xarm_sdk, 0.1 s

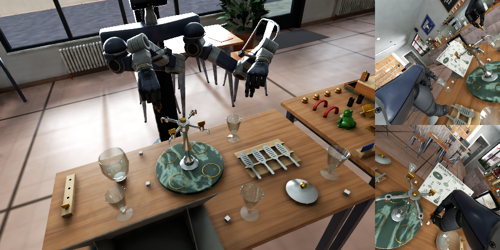R 543 -100 312, 9 0 -100, 100 -3 9, 0, tips 15 38 124, 16 53 125, 7 45 63, -10 42 56, -22 42 51. L 578 272 281, 36 -36 -86, -61 61 -50, 48, tips 15 -4 124, 15 -89 125, 6 -43 74, -10 -40 66, -21 -39 59. Base. Camera 1288 -164 765, -78 18 -61, 30 95 -10
right.set_servo_cartesian([543.2, -99.5, 312.5, 175.1, 0.1, 88.3])
right.set_gripper_position(0)
right.move_thumb(14.6, 38.5, 123.7)
right.move_index(16.4, 53.0, 125.3)
right.move_middle(6.6, 44.8, 62.6)
right.move_ring(-9.9, 42.4, 55.8)
right.move_little(-21.6, 41.6, 51.1)
left.set_servo_cartesian([578.2, 271.7, 281.3, -149.8, -0.1, -134.7])
left.set_gripper_position(422)
left.move_thumb(15.0, -3.8, 124.2)
left.move_index(15.2, -89.3, 125.4)
left.move_middle(5.7, -43.5, 73.9)
left.move_ring(-9.7, -39.9, 65.8)
left.move_little(-21.2, -38.8, 59.5)
base.move(0.0, 0.0, 0.0)

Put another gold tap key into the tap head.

right.set_servo_cartesian([541.5, -56.8, 317.9, 175.1, 0.0, 88.4])
right.set_gripper_position(1)
right.move_thumb(19.0, 59.3, 114.8)
right.move_index(20.3, 32.3, 114.7)
right.move_middle(6.6, 44.7, 62.4)
right.move_ring(-10.0, 42.6, 55.4)
right.move_little(-21.2, 41.6, 51.2)
left.set_servo_cartesian([578.0, 271.5, 281.4, -149.8, -0.1, -134.7])
left.set_gripper_position(420)
left.move_thumb(14.8, -3.6, 124.0)
left.move_middle(5.7, -43.5, 74.0)
left.move_ring(-9.7, -39.9, 65.9)
left.move_little(-21.1, -38.8, 59.5)
